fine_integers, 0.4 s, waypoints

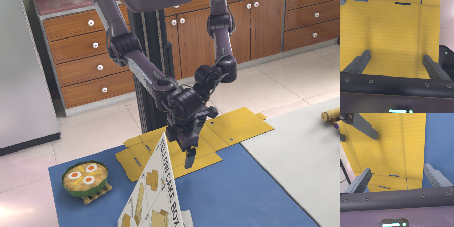R 512 -139 827, -36 -1 -93, 93 3 -36, 110. L 377 -73 778, 2 -50 -86, -100 -4 0, 109. Base. Camera 1396 -458 1534, -81 28 -53, 38 92 -9
51241,-13878,82666,-19876,-20546,3800,11000,37651,-7333,77838,19683,-18860,5341,10945,0,0,0

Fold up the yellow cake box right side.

50383,-13868,82685,-19605,-20122,4287,11000,35526,-7406,77490,19581,-18976,5218,10985,-1,-6,0
